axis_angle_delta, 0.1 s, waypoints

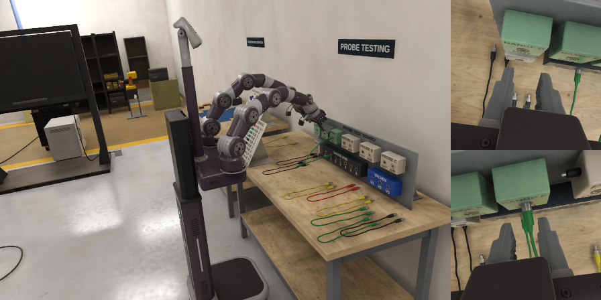R 674 -3 257, 55 0 -83, 0 -100 0, 28. L 666 160 279, 55 -1 -84, -1 -100 0, 28. Base. Camera -338 -1550 867, 25 90 -35, 95 -30 -10

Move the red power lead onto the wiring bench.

right position: -0.8 0.0 2.2; rotation: -0.07 0.98 0.20 0.5
left position: 0.0 0.0 0.0; rotation: 0.61 -0.16 -0.77 0.3
base: 0.0 0.1 0.0
